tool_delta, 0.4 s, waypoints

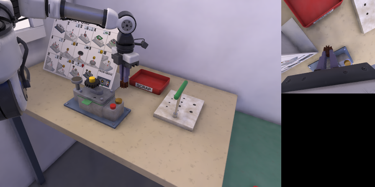R -37 408 677, 0 100 0, 70 0 -72, 11. Base. Camera 517, 4 58 81, 100 -7 0

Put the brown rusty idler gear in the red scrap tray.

R586522482499501527496
